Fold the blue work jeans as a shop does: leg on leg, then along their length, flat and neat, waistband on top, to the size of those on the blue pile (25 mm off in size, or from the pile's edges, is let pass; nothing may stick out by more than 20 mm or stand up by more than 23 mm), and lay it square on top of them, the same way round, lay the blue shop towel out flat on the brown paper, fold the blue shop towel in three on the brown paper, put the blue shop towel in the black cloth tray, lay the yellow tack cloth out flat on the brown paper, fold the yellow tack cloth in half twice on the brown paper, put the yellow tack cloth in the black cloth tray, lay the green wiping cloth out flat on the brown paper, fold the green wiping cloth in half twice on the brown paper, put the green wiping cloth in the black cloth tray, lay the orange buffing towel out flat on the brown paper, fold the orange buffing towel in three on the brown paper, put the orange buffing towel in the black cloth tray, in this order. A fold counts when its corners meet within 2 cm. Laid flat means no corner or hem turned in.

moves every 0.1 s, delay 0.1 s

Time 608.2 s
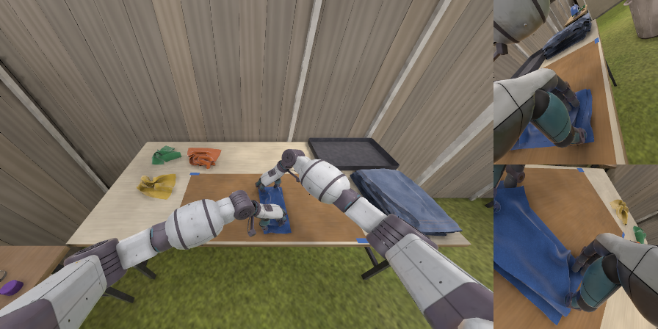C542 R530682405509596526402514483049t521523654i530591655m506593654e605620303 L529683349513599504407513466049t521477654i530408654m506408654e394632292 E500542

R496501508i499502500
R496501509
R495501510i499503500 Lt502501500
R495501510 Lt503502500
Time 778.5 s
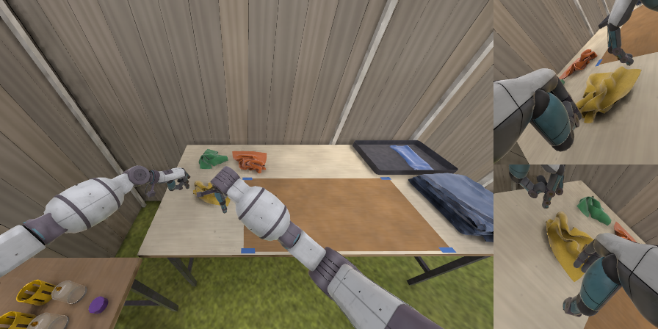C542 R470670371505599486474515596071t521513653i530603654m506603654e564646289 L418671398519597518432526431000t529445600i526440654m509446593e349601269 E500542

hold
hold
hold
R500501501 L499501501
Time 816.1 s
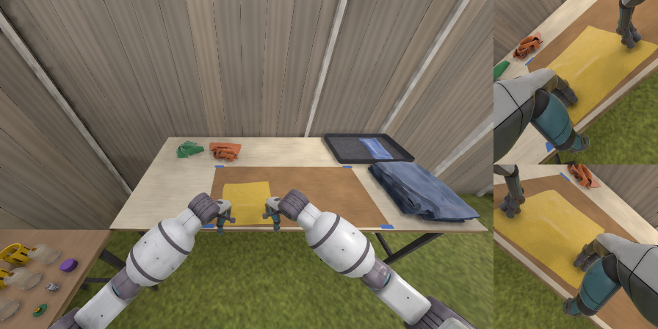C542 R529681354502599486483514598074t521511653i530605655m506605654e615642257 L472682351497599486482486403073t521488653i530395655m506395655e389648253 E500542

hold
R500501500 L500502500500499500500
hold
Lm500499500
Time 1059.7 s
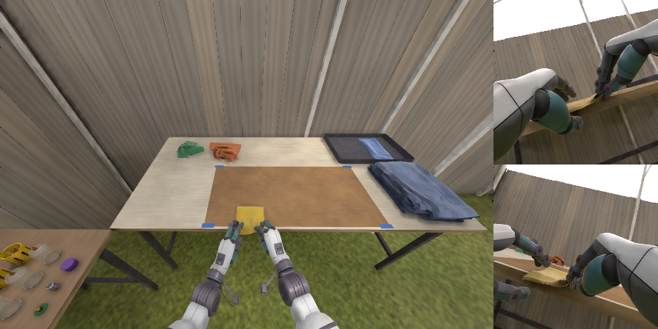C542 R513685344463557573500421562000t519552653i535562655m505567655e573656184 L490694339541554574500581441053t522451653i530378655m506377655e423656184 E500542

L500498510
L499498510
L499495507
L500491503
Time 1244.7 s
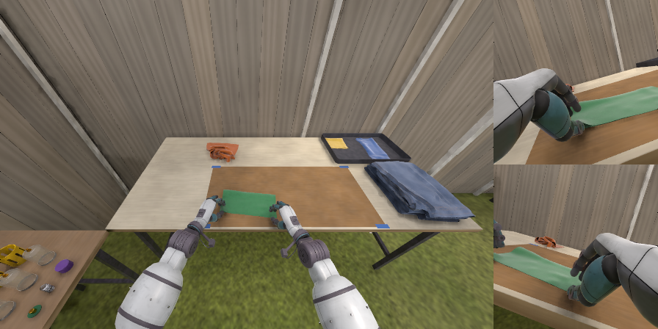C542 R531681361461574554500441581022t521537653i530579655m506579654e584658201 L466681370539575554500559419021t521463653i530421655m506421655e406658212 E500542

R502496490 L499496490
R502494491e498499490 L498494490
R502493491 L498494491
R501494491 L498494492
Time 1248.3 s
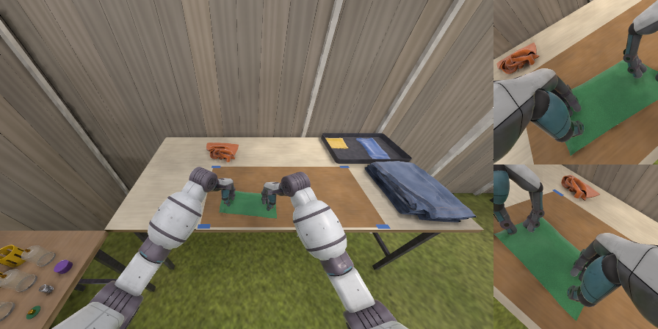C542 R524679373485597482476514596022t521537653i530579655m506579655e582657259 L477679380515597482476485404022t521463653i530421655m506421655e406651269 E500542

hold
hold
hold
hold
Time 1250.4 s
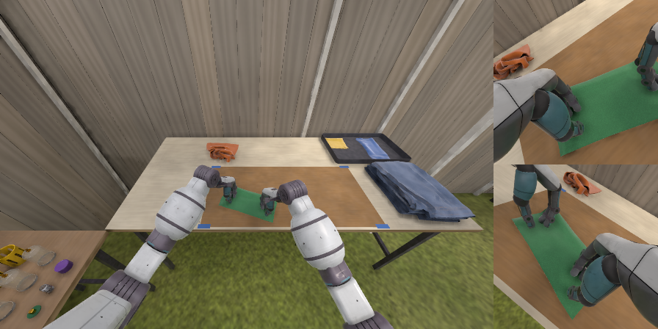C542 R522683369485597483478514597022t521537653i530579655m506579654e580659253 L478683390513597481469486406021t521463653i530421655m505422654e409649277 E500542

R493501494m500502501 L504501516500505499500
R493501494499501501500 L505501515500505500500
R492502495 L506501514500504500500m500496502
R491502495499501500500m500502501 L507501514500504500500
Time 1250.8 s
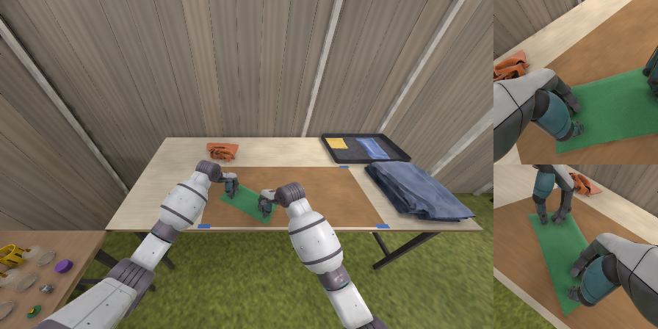C542 R519683367484597483479513597022t521537653i530579655m506579654e579660251 L480683396512597480463485408021t521463653i530421655m506422654e412646284 E500542

R490501494 L507501514501505500500m500495502
R489501494500501500500 L507501515501505500500
R489501495 L509501514500504500500
R488501495500501500500m500502502 L510501512500504500500m500495502
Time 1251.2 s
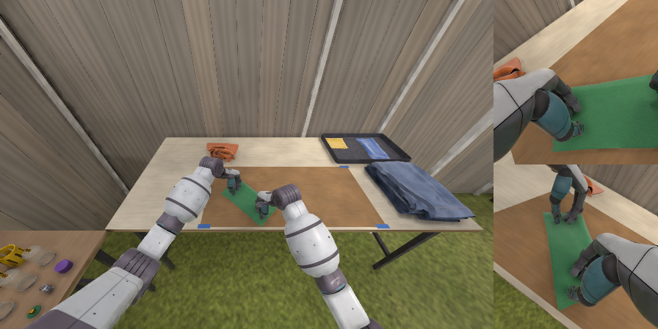C542 R515683364484597483481513597022t521537653i530579655m506579654e576661250 L483683402510597479456486411022t521463653i530421655m506422654e415643290 E500542

R487501494 L511501511500505499500
R486501494499501500500 L511501511500505499500
R485501494e501500501 L512502509500505500500
R485502494e511497504 L513501506500505500500
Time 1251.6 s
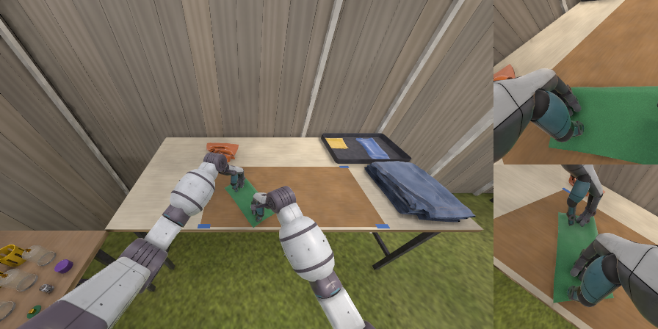C542 R509683362484597484482513598022t521537653i530579655m506579655e573662248 L487683407510597479450486414022t521463653i530421655m506421655e419640296 E500542

R486502494m500503501 L513501504500505500500
R486502494 L513501503500504500500
R485502494 L513502501500504500500
R484502493m500503501 L513502499500504500500
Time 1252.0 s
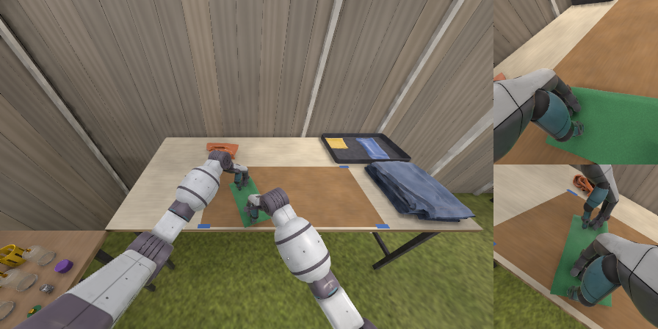C542 R503683359485597484483514598022t521537653i530579655m506579655e574661249 L493683409507597478444486418022t521463653i530421655m506420655e423638300 E500542

R485502493e496501498 L514502498499504499500
R487502494e504499502 L513502497499504499500m500497501
R492501497m500503501 L509502497
hold
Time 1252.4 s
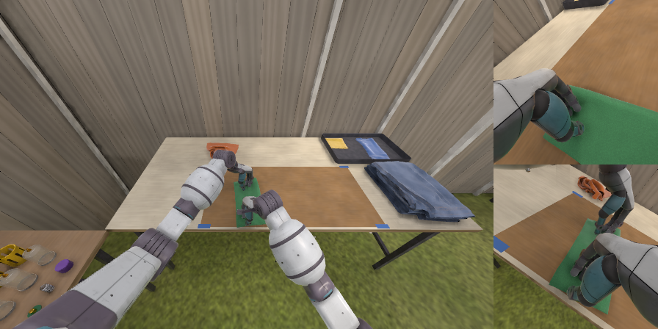C542 R497683357485597484483513598022t521537653i530579655m506579654e572661250 L498683409507597478439486422022t521463653i530421655m506420655e426637302 E500542

hold
R499502500500500501500
hold
hold
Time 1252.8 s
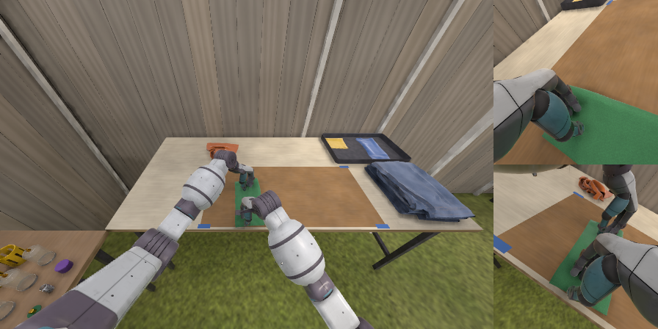C542 R497683356484597484483513598022t521537653i530579655m506579654e573661250 L499683408507597478439486422022t521463653i530421655m506420655e426637302 E500542

Lm500498501
R500501499
R499501496 L502502496
R499501492 L505501492
R499502489 L505502490m500499501
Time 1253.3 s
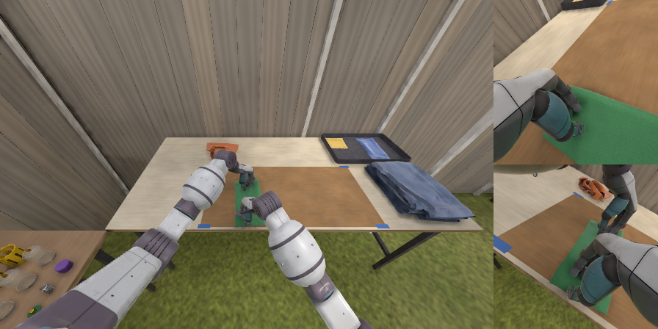C542 R496683356484597484483513598023t521537653i530579655m506580654e573661249 L499683408507597478439486422022t521463653i530421655m506420655e426637301 E500542

R499502489m500501501 L504502489
R499502489m500500501 L503502489m500499500
R499502489 L502502489m500499500
R500502489 L501502489
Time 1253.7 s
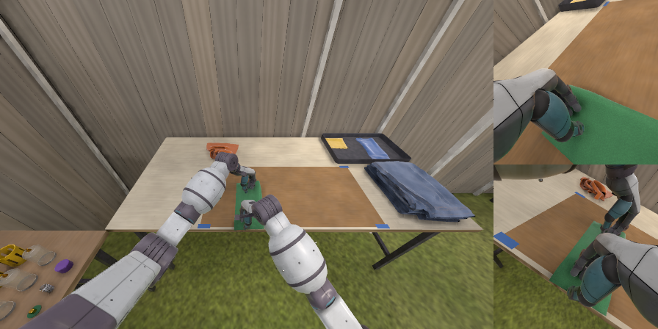C542 R496683351484597484483513598023t521537653i530579655m506581655e573662245 L501683404507597478439486422022t521463653i530421655m506420655e426639299 E500542

R500502489m500500501e505500493 L501501488
R500502488 L501501488m500500501
R500502489 L501501490
R500502493 L501501493
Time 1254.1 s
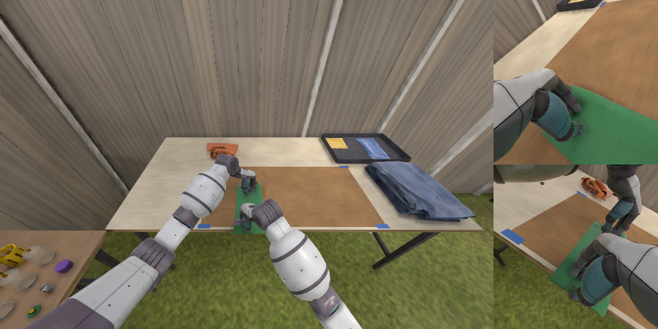C542 R496683347484597484483513598022t521537653i530579655m506579655e575662242 L502683399507597478439486422022t521463653i530421655m506420655e424641295 E500542

hold
hold
hold
Rm500501500 Lm500500499
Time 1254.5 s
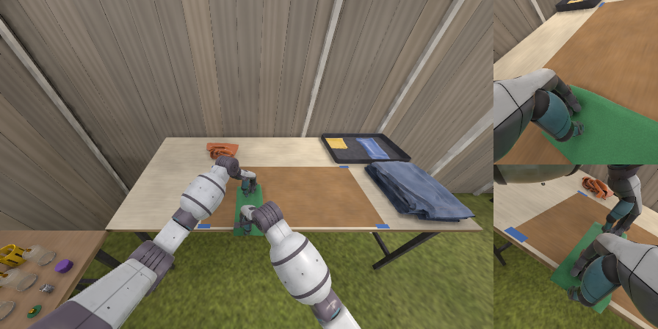C542 R496683345484597484483513598022t521537653i530579655m506579655e575662240 L502683397507597478439486422022t521463653i530421655m506421655e424642294 E500542

hold
hold
R500499500 L500498500m500500501
R500487499m500502501 L500487500
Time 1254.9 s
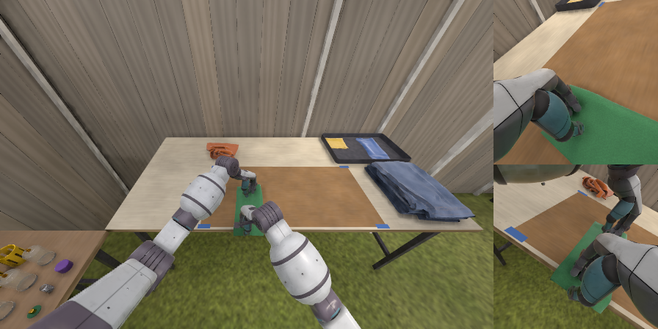C542 R496683345484597484483513598022t521537653i530579655m506579654e575662240 L502683397507597477439486422022t521463653i530421655m506421654e424642294 E500542

R501475499500501500500 L498475499501499500500
R506478497504501502500m500500499 L492476493504496497500
R511490494508502504500m500499499 L486486485506492494500
R513496491511502504500 L482492480507490493500
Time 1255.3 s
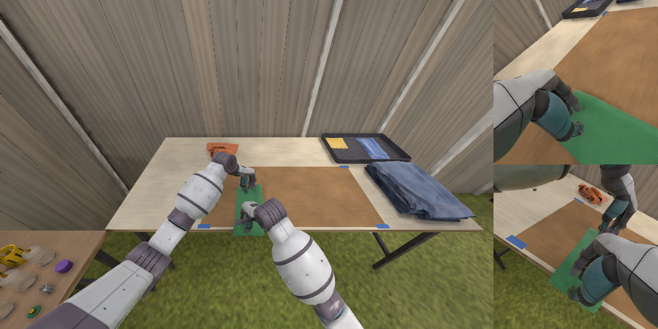C542 R498675344482598488484509598023t521537653i530579655m506580655e576662240 L500675395510598482442491419022t521463653i530421655m506421655e421642292 E500542

R513494492512502504500 L482488481508490493500
R514495493511502505500 L482489481508490493500
R514497494511502505500 L483491481507489493500
R513497494511502504500 L482492482508489493500
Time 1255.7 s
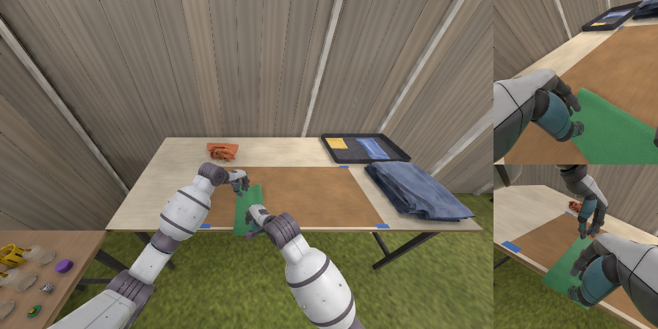C542 R503673342475597505487491599022t521537653i530579655m506579654e583661227 L493669388523597496455507411022t521463653i530421655m506421655e412650276 E500542

R513497493511503504500 L484492480509490493500
R511499491511503504500 L488496474509491494500
R508502490512502503500 L493500468510491495500
R507503490512502503500 L496502466512491496500
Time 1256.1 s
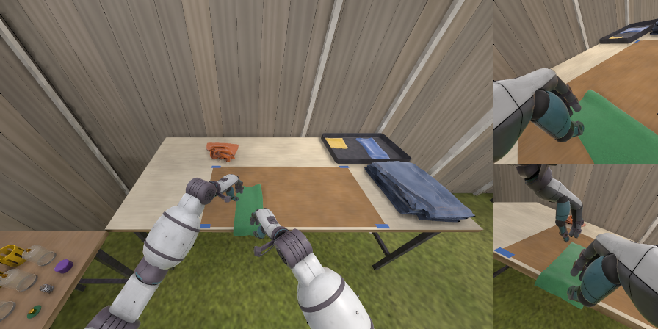C542 R508671339470593522491474596022t521537653i530579655m506579654e588659211 L487666379532594513470523407022t521463653i530421655m506421655e408656256 E500542

R507503490511502503500 L497503466512491496500
R508503491511502502500 L497502466512491496500
R508504491511503502500 L497502466512492496500
R507505490511503502500 L497502466512492496500
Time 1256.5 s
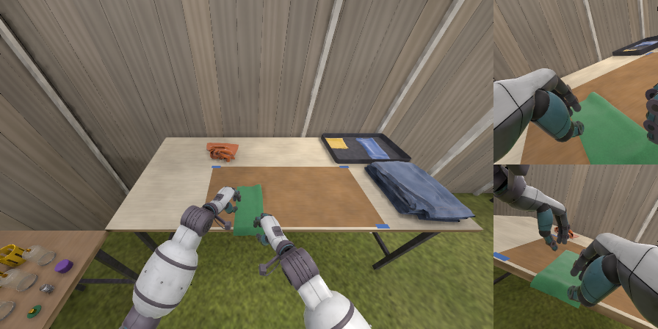C542 R511672336467587538495458591022t521537653i530579655m506579654e589656196 L486666365535588534485541410022t521463653i530421655m506421655e412661228 E500542

R507505491512502502500 L497503466512491496500
R506505491512502502500 L497505466511492496500e519494437
R506506492511501502500 L500508466511494497500e512490443
R503510494510500502500 L501514468511497498500
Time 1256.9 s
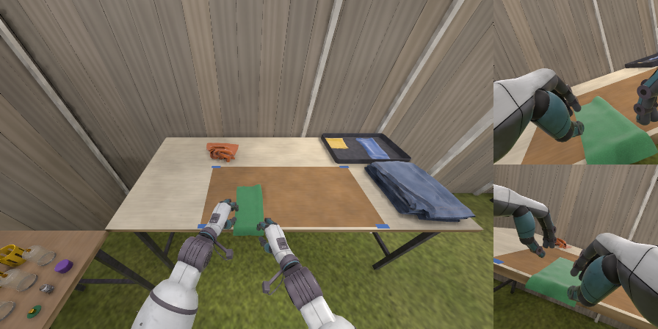C542 R514673333466578553499443582022t521537653i530579655m506579654e583652181 L484666351535578552497556417022t521463653i530421655m506421655e420661200 E500542

R503512495510499502500 L503520470511500498500
R502513495511499502500 L504522471511501498500
R502513494511499502500 L504523470511501498500
R502513494510499502500 L504523469510502498500
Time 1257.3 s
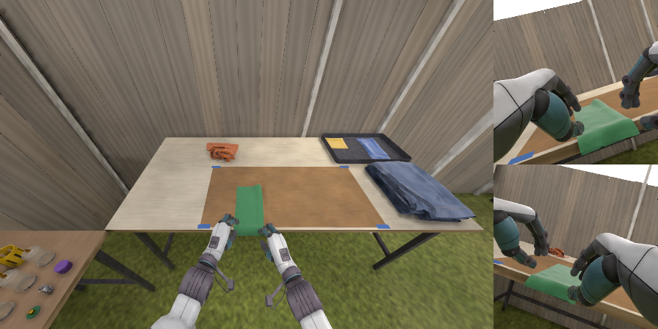C542 R515677330463567564500431572022t521537653i530579655m506579654e578650172 L485673338537568564500569427022t521463653i530421655m506421655e424655180 E500542

R502512495509499501500 L503521472510502499500
R501507498506499501500 L502514483
hold
R500501501 L501501500
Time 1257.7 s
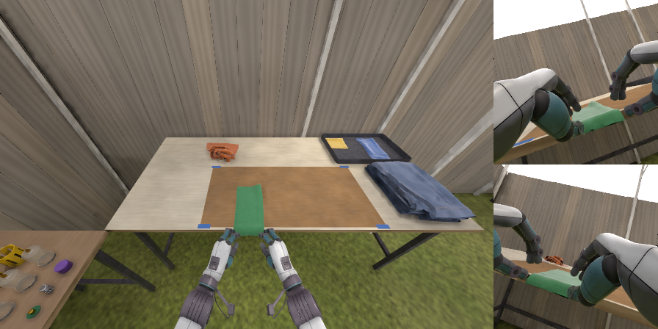C542 R516680329461559571500423564022t521537653i530579655m506579654e573649169 L487679329539559571500577436022t521463653i530421655m506421655e427650169 E500542

hold
hold
hold
Lt500490500i500494499m500493499
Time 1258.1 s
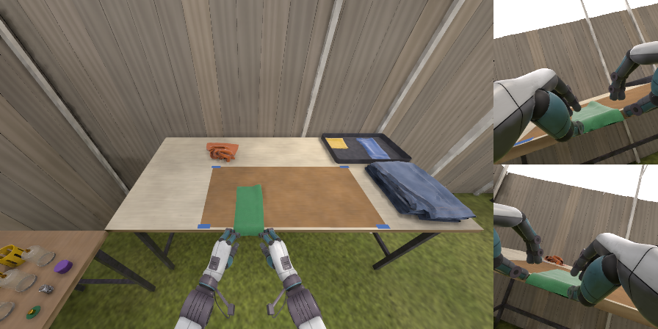C542 R516680329461559571500423564022t521537653i530579655m506579654e572649169 L487680329539560570499576435022t521463653i530421655m506421655e427650169 E500542

Li499486502m500491501
Lt500491500i499486502m500487504
Li500486501m500487503
Li500486501m500486503
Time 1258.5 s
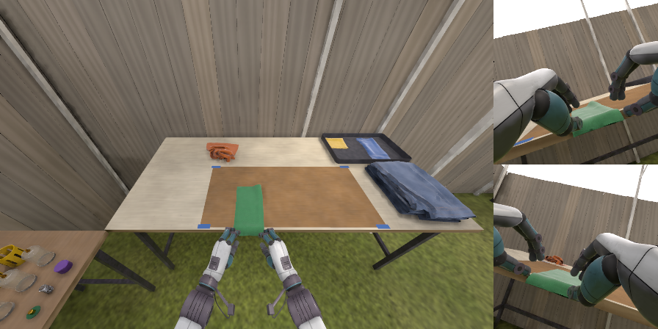C542 R515680329461559571500423564022t521537653i530579655m506579654e572649169 L487680329539560570499576435025t521454653i529407657m506410657e427650169 E500542

Li501486500m500486502
Li501486500m500486502
Li501486499m500486501
Li500486498m500486500
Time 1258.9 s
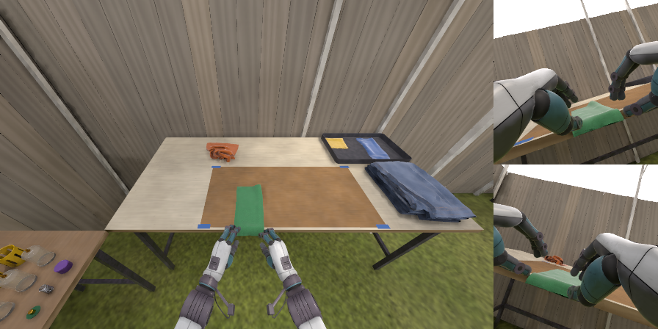C542 R516680329461559571500423564022t521537653i530579655m506579654e572649169 L487680329539560570499576435041t521453653i530390657m506392660e427650169 E500542

Li500486497m500486499
Li500486497m500487499
Lt500499500i501487497m500489498
Rt500509500i500507500m500508500 Li501489496m500490497
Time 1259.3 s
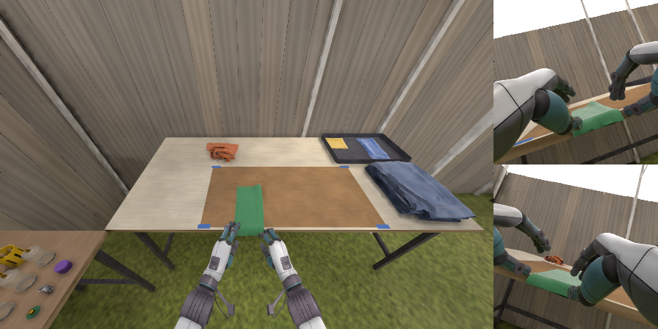C542 R516680329461559570500423564022t521537653i530579655m506579654e572649169 L487680329539560570499576435060t521453653i530371654m506375659e427650169 E500542

Ri499509500 Li501490496m500491497
Rt500510500i499514502m500513504 Lt501499499m500491496
Rt500505500i500514502m500513503 Li500494497m500490496
Ri500514501m500514503 Lt501499499m500492497
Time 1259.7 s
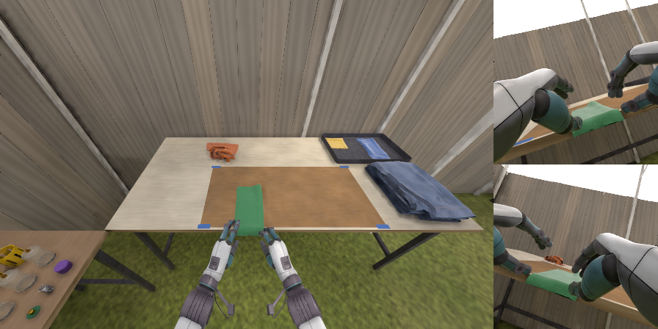C542 R516680329461559570500423564024t521546653i529591656m506590656e572649169 L487680329539560570499576435069t521451653i531361650m506363655e427650169 E500542

Ri501514500m500514502
Ri500514500m500514501 Lt500499499i500496498
Ri500514499m500514501 Lt500499500
Ri500514498m500514500 Lt500499500
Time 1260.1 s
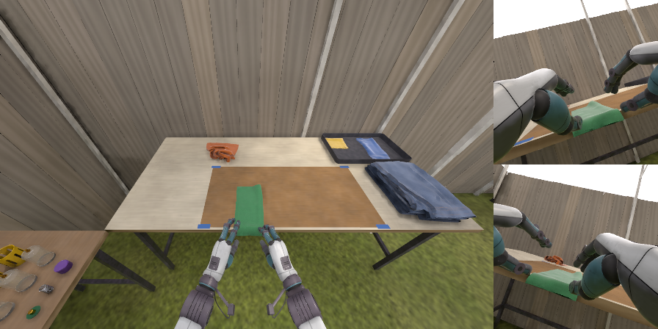C542 R516680329461559570500423564041t521547653i530609656m506608659e572649169 L487680329539560570499576435070t522450652i531364651m505357653e427650169 E500542

Ri501514498m500514500 Lt500499500
Ri501514497m500514499
Ri501510498m500513498
Rt500501499i500509497m500511497
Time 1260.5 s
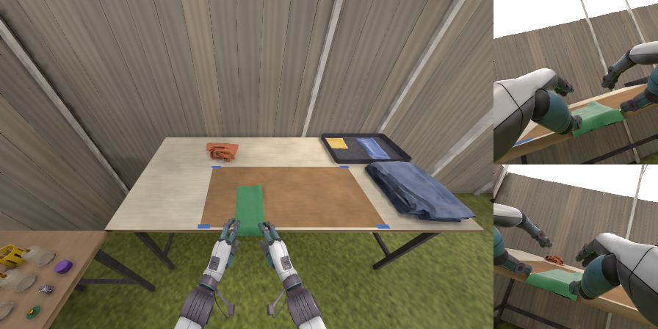C542 R516680329461559570500423564058t521547653i530626654m506626659e572649169 L487680329539560570499576435069t522449652i531363650m505357653e427650169 E500542

R500502500m500510497 L500502500501500500500
R499509500502500500500i500505499m500510497 L500509501503500500500
R498517501504500500500t501501500i500502500m500509497 L500517502504500500500
R498520501505500500500t501501500i500502500 L501521502505500500500
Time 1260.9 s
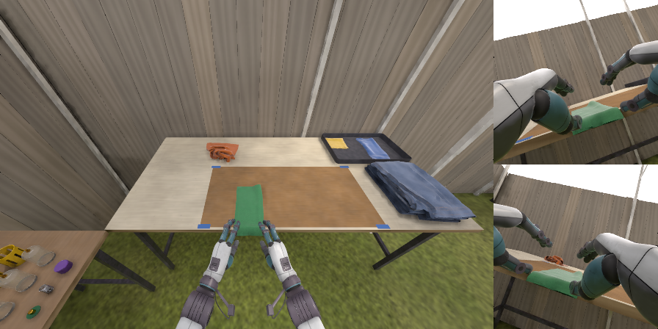C542 R515683329461558572500422563068t521549652i531634651m506639655e571650169 L487682329539558572499578437069t522449652i531362650m505357653e427650170 E500542

R498520502505500500500i501505498m500503498 L501521502505500500500
R499520504505500500500i501506497 L501520503504500500500
R499519506504500500500t500501500 L501519506503500500500
R499517510 L500517510502500500500
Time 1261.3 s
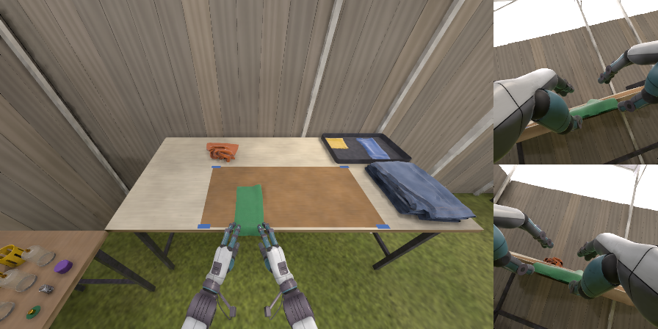C542 R515691330461552576500417556072t522549652i531639649m506643653e565652171 L487691330539553576500582443069t522449652i531362650m505357653e431652172 E500542

R499514514i500499501 L500514514
R500510517i500497501 L500510516
R501507517i500499501e495507515 L500507518
R501502519i500502499 L500503519
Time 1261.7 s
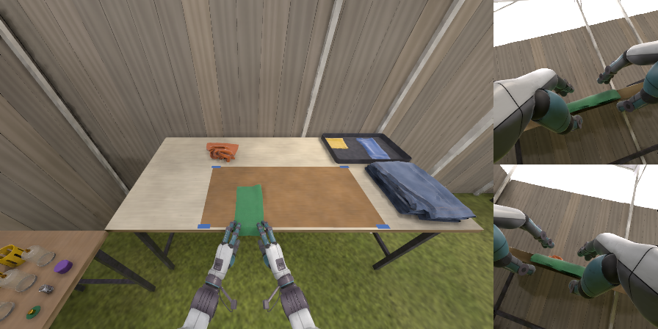C542 R514697337461551576500417556070t522550652i531638650m506643653e562655177 L487696337539551576500583444069t522449652i531362650m505357653e432656179 E500542

R500499518i500501500 L500500518
R500499511i500501500 L500499511
L500499504
R500499500
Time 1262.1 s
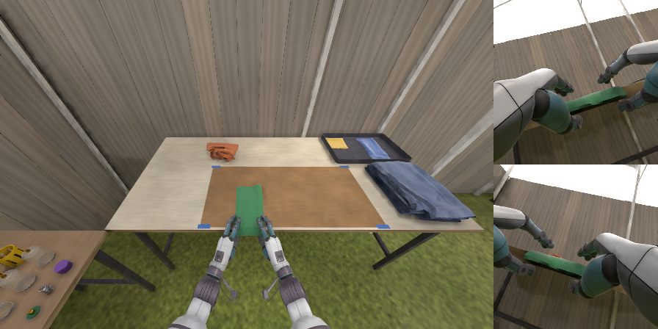C542 R514697343461551576500417556071t522550652i531639650m506643653e562658183 L487697343539552576500583444069t522449652i531362650m505357653e432658185 E500542

R500499500
R500499500 L500499500
R500497500 L500497500
R500493500 L500493500
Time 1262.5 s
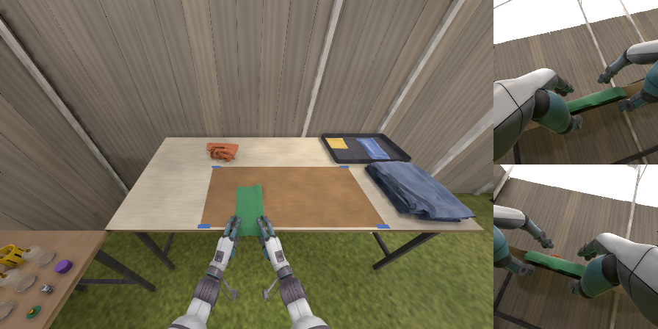C542 R514697343461551576500417556071t522550652i531639650m506643653e562658183 L487696343539552576500583444069t522449652i531362650m505357653e432658185 E500542

R500492499 L500492499
R500492498 L500492498
R500492498 L500492497
R500492498 L500492498
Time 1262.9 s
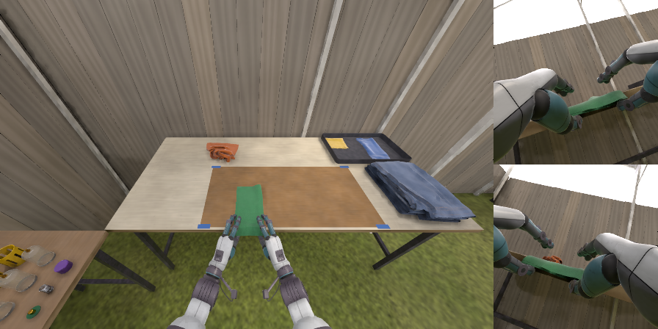C542 R514693342461551576500417556071t522550652i531639650m506643653e563657182 L487693342539552576500583444069t522449652i531362650m505357653e431658184 E500542

R500493497 L500492499
R500492498 L500492499
R500491499 L500491499
R500492500 L500492499
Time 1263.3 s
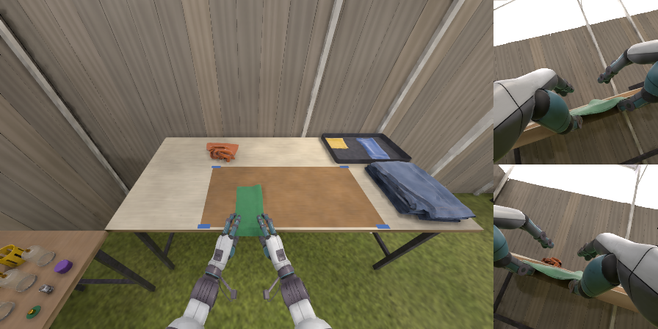C542 R515690341461552576500417556071t522550652i531639650m506643653e564656181 L487689342539552576500583444069t522449652i531362650m505357653e431657183 E500542

R500492501 L500492500
R500492501 L500493501
L500496501
hold
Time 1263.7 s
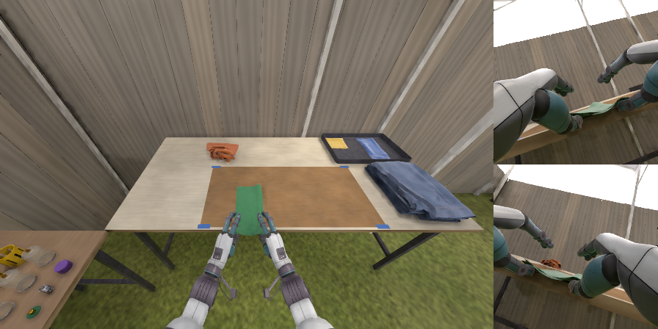C542 R515686342461552576500417556071t522550652i531639650m506643653e565656180 L487686342539552576500583444069t522449652i531362650m505357653e430657182 E500542

hold
hold
Li499503501m500514503
Li500510504
Li501513505m499514503
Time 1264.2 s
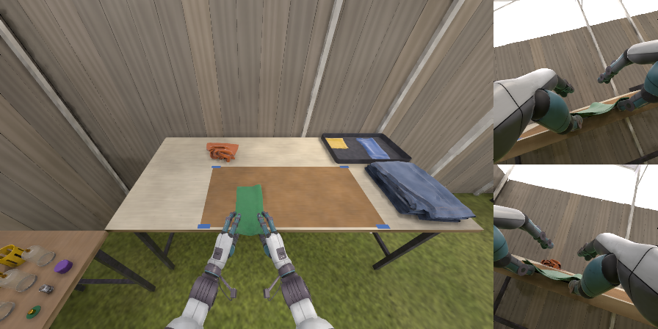C542 R515686342461551576500417556071t522550652i531639650m506643653e565656180 L487686342539552576500583444064t522449652i530366652m506364655e430657182 E500542

Li503514504m498514502
Li502514504m498514501
Li501514503m499514501
Li500514502m500514500
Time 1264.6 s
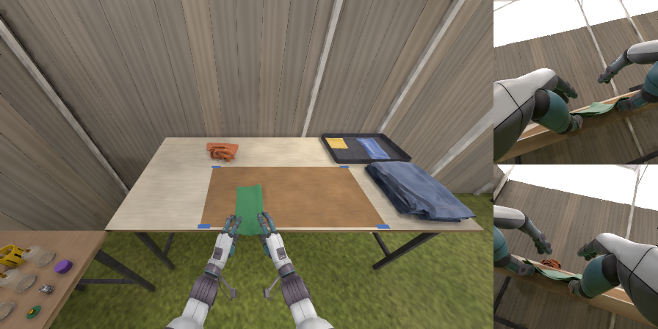C542 R515686342461551576500417556071t522550652i531639650m506643653e565656180 L487686342539552576500583444046t522449652i533383657m504382657e430657182 E500542

Lt500501500i499514501m501514499
Li499514501m501513499
Li499514500m501511499
Lt500501501i499514500m500510500
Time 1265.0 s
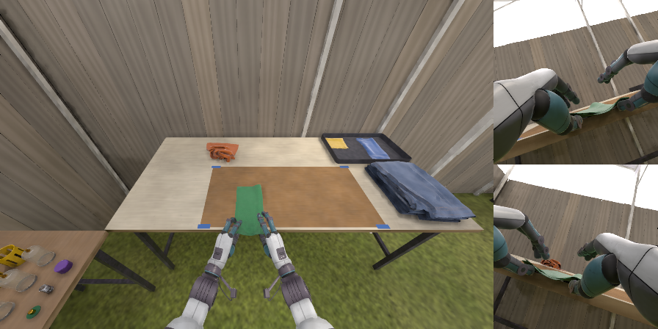C542 R515686342461551576500417556071t522550652i531639650m506643653e565656180 L487686342539552576500583444030t522450652i532400659m504398656e430657182 E500542

Li499514499m500510500
Ri499491504m500490502 Li499514498m500509500
Ri499494502m500486503 Lt499501500i499514497m501510499
Ri500487505m499486503 Li499514497m501510499
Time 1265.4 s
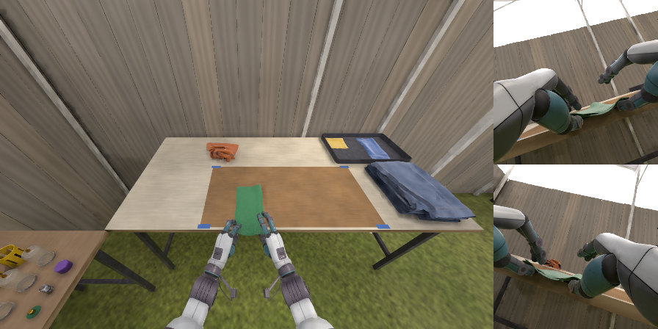C542 R515686342461551576500417556066t522550652i531634652m506638654e565656180 L487686342539552576500583444016t522451653i531419658m505410656e430657182 E500542

Ri501486504m498486502 Lt499501500i499513496m501510498
Ri503486504m498486502 Li500511496m500510498
Ri502486503m499486501 Li500507497m500510498
Ri501486502m500486500 Li500505498m500509498
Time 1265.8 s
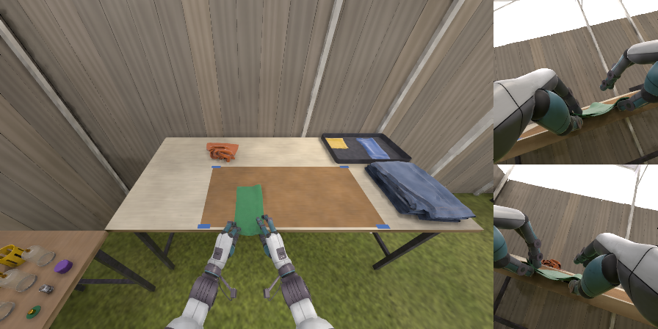C542 R515686342461551576500417556047t522550652i532615658m504620657e565656180 L487686342539552576500583444004t521452653i530433653m505423654e430657182 E500542

Ri499486502m500486500 Lm501509497
Rt500499500i499486501m500488500 Lm501509497
Ri499486500m500489500
Ri499486500m501489500 Lt501499500
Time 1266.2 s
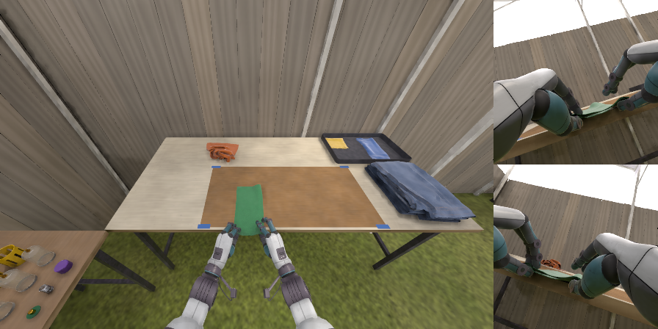C542 R515686342461551576500417556030t522550652i532597660m504604657e565656180 L487686342539552576500583444000t521454653i530435653m506434651e430657182 E500542

Ri499488499m501489499
Rt499499500m501490499
Rt499499501i499494499m501490499
Ri500493499m500490499 L500500500
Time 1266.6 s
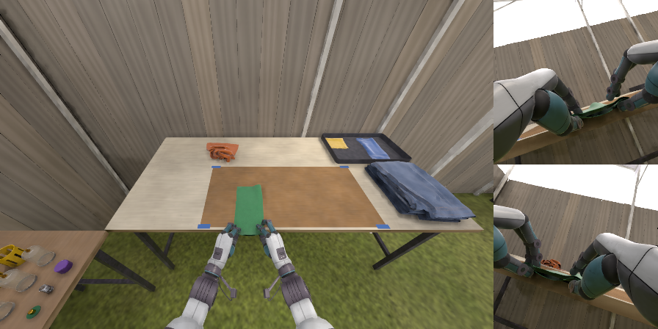C542 R515686342461551576500417556017t522549652i531582659m505590656e565656180 L487686342539552576500583444000t521454654i530436652m506435651e430657182 E500542

Rt500499501i500493499m500490499
Ri500495499m500490499
Ri500499499m501490498
Ri500500499m501490498
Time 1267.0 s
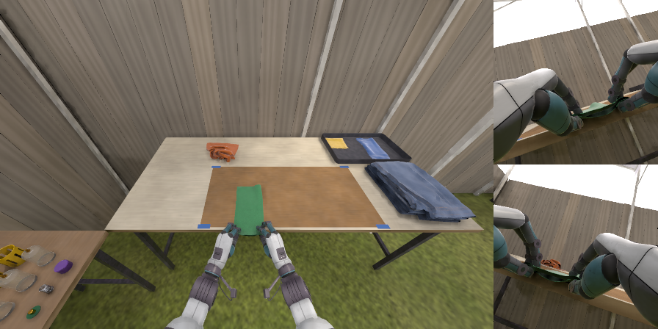C542 R515686342461551576500417556008t521548654i530574658m505578655e565656180 L487686342539552576500583444000t521454654i530436652m506435651e430657182 E500542

Rt500501500i499488497m501499500 Lt501497499i500495502m499495503
Rt500505500i499487498m500499501 Lt501494499i500499502m499499503
Ri499488498m500497501
Rt500507499 Lt500496500i500504500m500503501
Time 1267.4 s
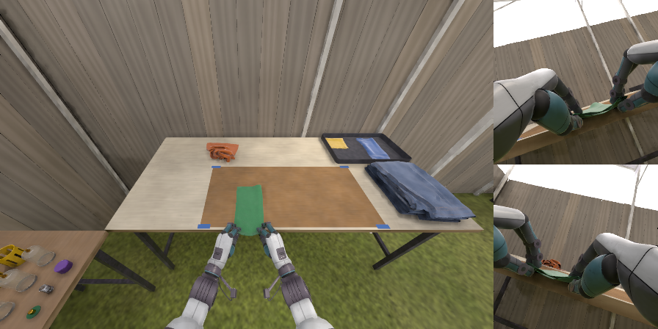C542 R515686342461551576500417556002t521548654i530567656m506573654e565656180 L487686342539552576500583444000t521452653i530432655m506432654e430657182 E500542

Rt500504499i500496499m500495500 Lt500495500i500506499m500504500
Rm500495500 Li500506499m500505500
Ri500497499m500495500 Lt500498499i500507499m500506500
Rm500494500 Lt501491497i499506498m501503498
